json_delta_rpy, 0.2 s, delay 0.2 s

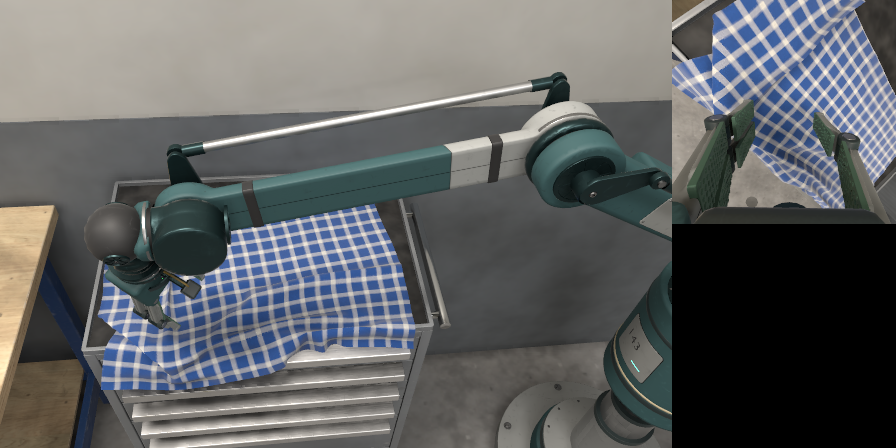R 1148 -37 98, -11 -32 -94, -59 -74 32, 88. Camera 963 621 1014, -10 -66 -74, -99 11 4

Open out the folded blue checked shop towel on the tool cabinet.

{"arm": {"position": {"x": 8.0, "y": -48.1, "z": -4.2}, "rotation": {"roll": 3.4, "pitch": -2.8, "yaw": -11.9}, "grip": 0.70}}
